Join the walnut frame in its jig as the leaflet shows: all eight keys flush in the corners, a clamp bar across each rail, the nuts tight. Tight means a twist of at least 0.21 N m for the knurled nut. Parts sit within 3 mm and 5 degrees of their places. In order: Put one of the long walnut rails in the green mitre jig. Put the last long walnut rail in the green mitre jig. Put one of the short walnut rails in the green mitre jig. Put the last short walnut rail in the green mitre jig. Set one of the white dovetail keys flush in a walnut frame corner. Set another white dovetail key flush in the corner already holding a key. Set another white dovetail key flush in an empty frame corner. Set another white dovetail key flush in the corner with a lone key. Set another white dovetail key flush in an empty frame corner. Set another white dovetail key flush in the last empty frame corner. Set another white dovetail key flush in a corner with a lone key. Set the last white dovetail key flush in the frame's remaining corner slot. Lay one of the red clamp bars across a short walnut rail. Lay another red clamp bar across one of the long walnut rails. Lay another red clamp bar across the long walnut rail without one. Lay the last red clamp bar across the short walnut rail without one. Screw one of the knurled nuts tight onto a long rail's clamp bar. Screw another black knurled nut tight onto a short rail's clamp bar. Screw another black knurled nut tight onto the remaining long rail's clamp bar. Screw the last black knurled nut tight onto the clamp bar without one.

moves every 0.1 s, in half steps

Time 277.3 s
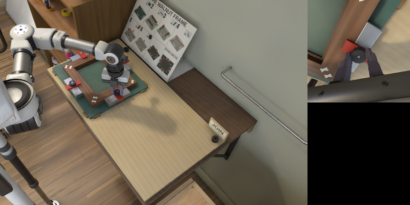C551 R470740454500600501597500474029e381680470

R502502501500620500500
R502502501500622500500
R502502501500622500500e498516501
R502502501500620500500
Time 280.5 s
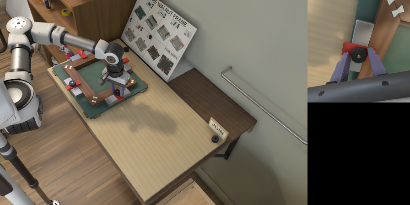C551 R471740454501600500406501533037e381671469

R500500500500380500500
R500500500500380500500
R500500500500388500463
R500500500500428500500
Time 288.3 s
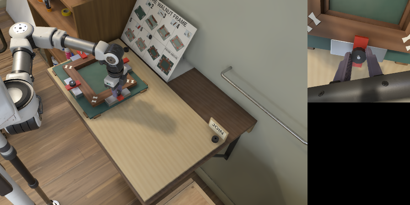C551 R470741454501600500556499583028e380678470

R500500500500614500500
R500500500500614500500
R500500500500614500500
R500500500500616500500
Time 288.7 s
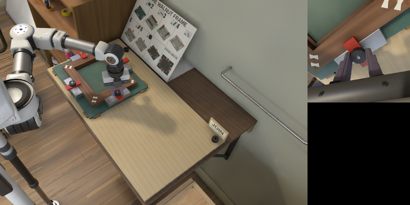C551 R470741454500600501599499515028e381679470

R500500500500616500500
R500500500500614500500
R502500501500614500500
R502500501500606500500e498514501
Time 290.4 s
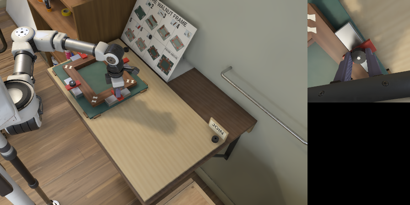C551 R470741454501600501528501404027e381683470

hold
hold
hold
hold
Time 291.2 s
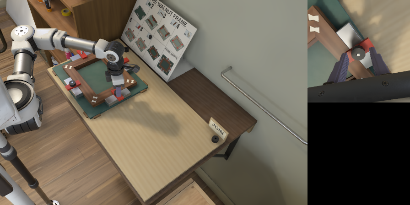C551 R472736454501600501528501404043e381681470

R571468467500490500500
R602480454500486500500
R616490448500484500500
R622496443500482500500
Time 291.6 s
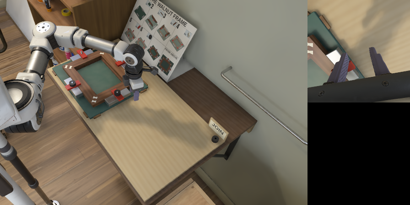C551 R493732444500600501537500407043e403677472

R624500442500482500500
R624502442501482498500
R624502442501482498500
R624500442501482498500
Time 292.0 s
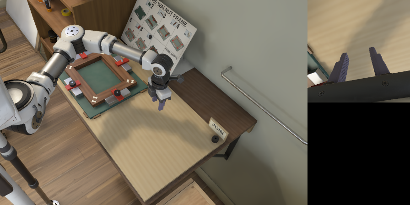C551 R519732431500600500549500413043e431676466

R626500442501482498500
R626502442501482498500
R624502442501482498500
R624502442501482498500
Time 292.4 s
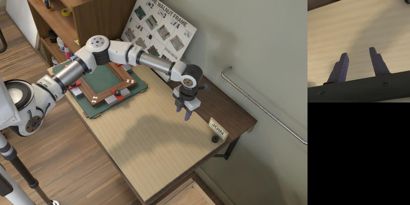C551 R545732418500600500560500420043e457676452

R624506444501482498500
R621512447501482498500
R616520450501484498500
R599534457501486498500
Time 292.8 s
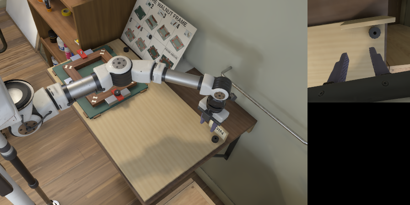C551 R569735406500600500569500428043e478679429

R579546466501490498500
R550546480501494498500
R523536492
R505520504502498499500
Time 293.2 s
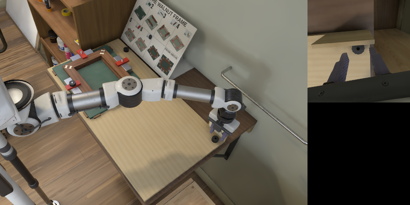C551 R578743402500600500572500431043e487685409

hold
R500502500501500498500
hold
hold
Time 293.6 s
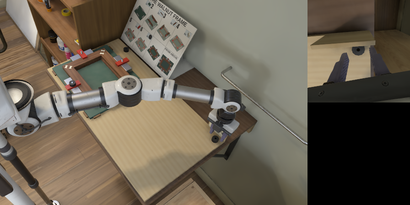C551 R578743402501600500572499431043e487685410

R501500502500492500500
R501504502500484500500
R500518500500486500500
R500532500
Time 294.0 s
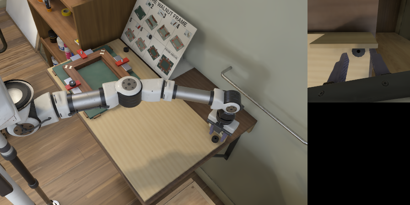C551 R578746402501600500578499437043e487686410

R500534500
R500526500
R500516500
R500510500
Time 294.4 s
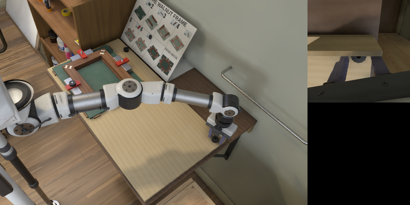C551 R578751402501600500578499437043e487689410

R500506500
hold
hold
R500500500500500500476
hold
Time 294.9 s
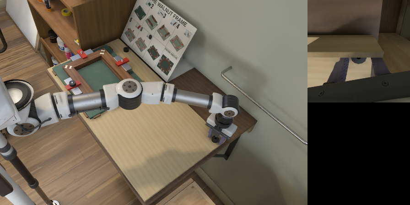C551 R578751402501600500578499437043e487689410

hold
hold
hold
hold
R500496500
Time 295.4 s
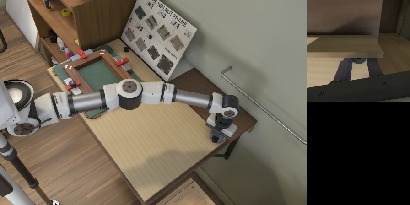C551 R578751402501600500578499437028e487689410

R500476500
R500456500
R500454500
R500466500
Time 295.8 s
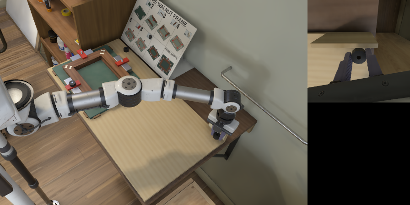C551 R578743402501600500578499437028e487686410

R500484500
R500494500
hold
hold
R494480505500492500500
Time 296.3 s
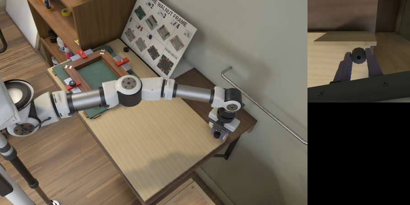C551 R578742402501600500578499437028e487685410

R485462514500480500500
R467450534500452500500
R449456551500424500500
R436466564498406499500
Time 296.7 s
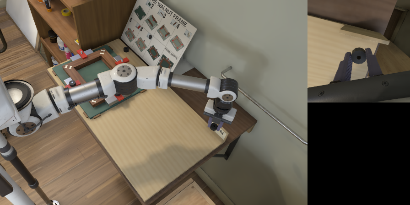C551 R572733409501600501594499465028e481679423

R431480567498402501500
R431488567498400501500
R432494565499400502500
R432496565499400502500
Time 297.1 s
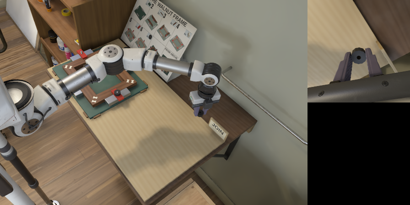C551 R558730423501600500594499535028e468675441

R432498565499400502500
R431500567500400500500
R431500567500400500500e429494556
R432500565500400500500
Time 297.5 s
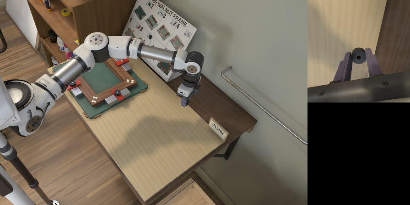C551 R544730437501600501547499588028e454673454

R432500565500400500500
R432500565499400502500
R434498566498400499500
R434500566500402500500
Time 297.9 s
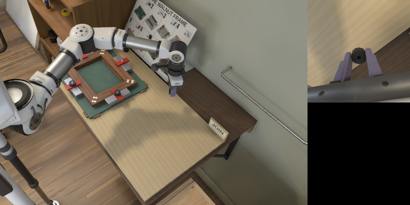C551 R530730451501600500476500597028e439671462

R431500567500402500500
R432500565499400502500
R431500567499400502500
R434500566500400500500
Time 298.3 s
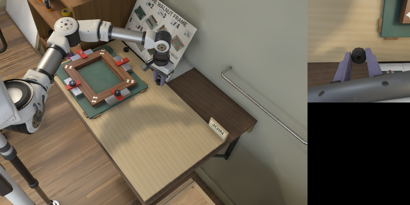C551 R515730465501600500418500557028e424667467

R434498566500400500500
R432500565500402500500
R431500567499402502500
R434500566500400500500
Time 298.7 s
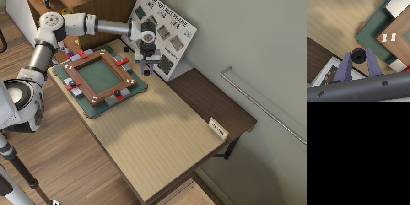C551 R502730479501600500401501489028e411664469

R434500566500400500500
R432500565500402500500e448490499
R431498567500402500500e453492498
R431502567499400502500
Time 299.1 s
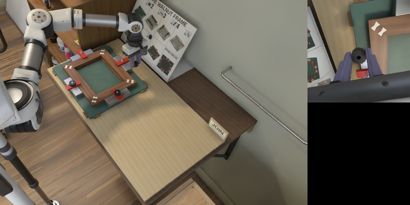C551 R488730493501600501432501426028e400661468

R435504564499402502500
R440508559502410501500
R446512553502420501500
R462520536500444500500
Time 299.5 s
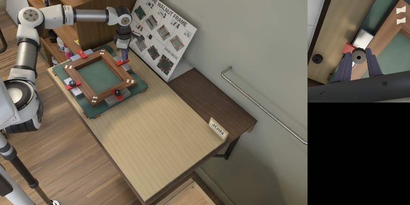C551 R475732506500600501492501400028e393659467

R480524519500470500500
R494524506500488500500
R498522501
R500520500
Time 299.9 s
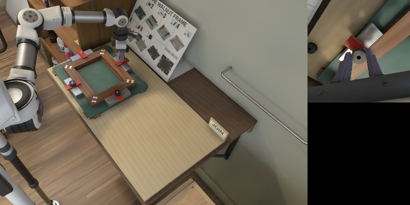C551 R472736508501600501506501400028e392661468

R500518500
R500512500
hold
hold
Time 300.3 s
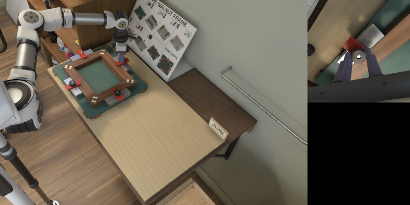C551 R472739508501600501506501400027e392662468

R500500500500548500500
R500500500500598500500
R500500500500622500500
R500500500500622500500
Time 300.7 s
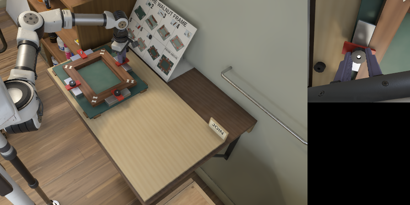C551 R472739508500600501452501412027e391665469

R500500500500622500500
R500500500500622500500
R500500500500622500500
R502500501500622500500
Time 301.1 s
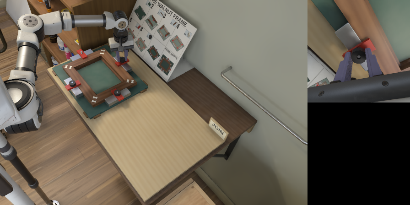C551 R472739508500600501402500481027e390668470

R502500501500622500500
R502500501500622500500
R500500500500624500500
R500500500500624500500
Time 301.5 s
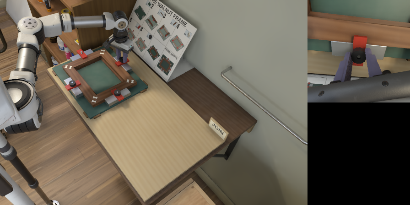C551 R472739508500600501423500564027e389672470

R502500501500622500500
R502500501500622500500
R502500501500622500500
R502500501500622500500
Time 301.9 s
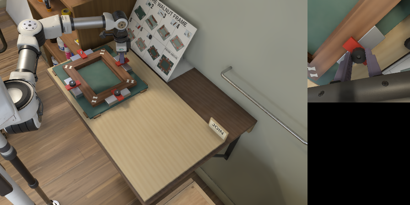C551 R472739508501600501500499600027e389675471

R500500500500622500500
R500500500500624500500
R500500500500624500500
R502500501500622500500
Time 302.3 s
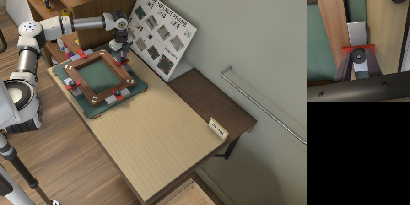C551 R472739508501600501578499563027e389677471

R502500501500622500500
R500500500500622500500
R500500500500622500500
R500500500500622500500
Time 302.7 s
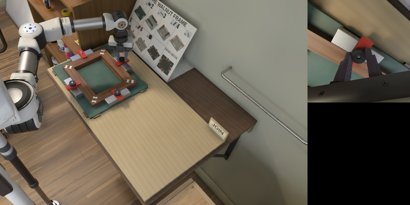C551 R472739508501600501598500480027e389679471

R500500500500622500500
R500500500500616500514
R500500500500574500510
R500500500500528500500
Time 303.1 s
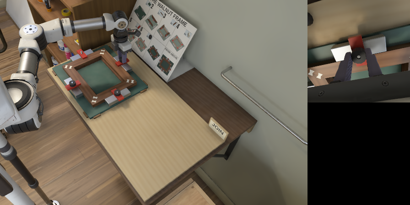C551 R472739508501600501558500418027e389680471

hold
R500500500500500500500
hold
hold
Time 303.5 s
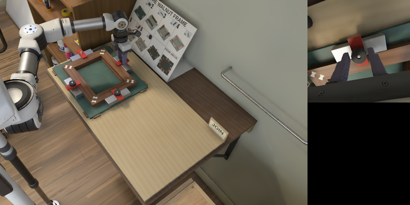C551 R472739508501600501556500417037e389680471

hold
R500500500500492500500
R500500500500452500500
R500500500500408500500
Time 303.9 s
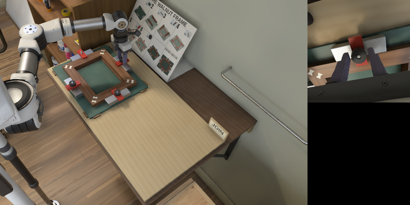C551 R472739508501600501567500426037e389680471

R500500500500384500500
R500500500500380500500
R500500500500380500500
R501500498500380500500e500498500
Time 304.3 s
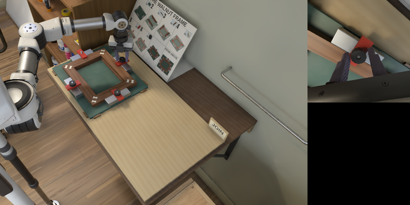C551 R472739508501600501600499501037e389678471

R501500498500380500500
R500500500500378500500
R499500502500378500500
R500500500500380500500
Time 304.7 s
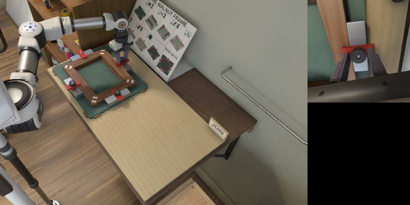C551 R472739508500600501563499577037e389677471

R500500500500380500500
R500500500500380500500
R500500500500378500500
R500500500500378500500
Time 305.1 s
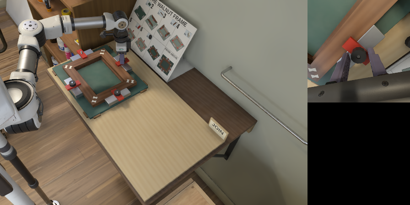C551 R472739508500600501482499598037e389674471

R500500500500380500500
R500500500500380500500
R500500500502380501500
R500500500500380500500
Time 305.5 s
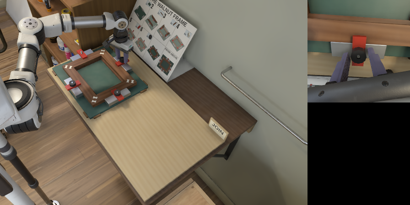C551 R472739508500600501413500549037e390671470

R500498500500380500500e499490498
R500500500500378500500
R500500500500378500500
R500500500500380500500
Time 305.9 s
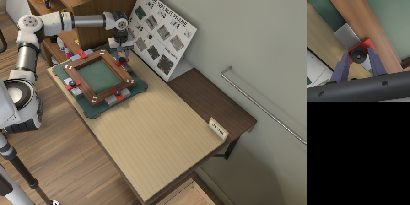C551 R472739508501600501407501465037e390669470

R500500500500380500500
R500500500500388500463
R500500500500428500500
R500500500500472500500
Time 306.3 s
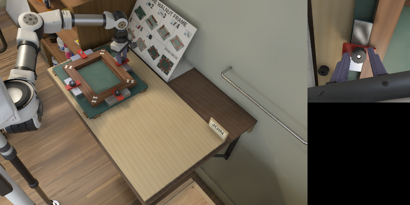C551 R472739508501600501454501411035e391665469

hold
hold
hold
R500500500500508500500
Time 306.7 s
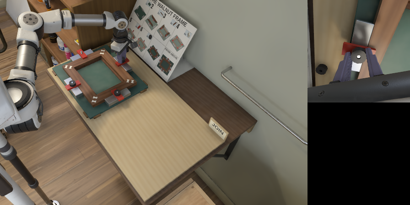C551 R472739508501600501456501410029e391665469

R502500501500548500500
R502500501500592500500
R502500501500616500500
R500500500500622500500
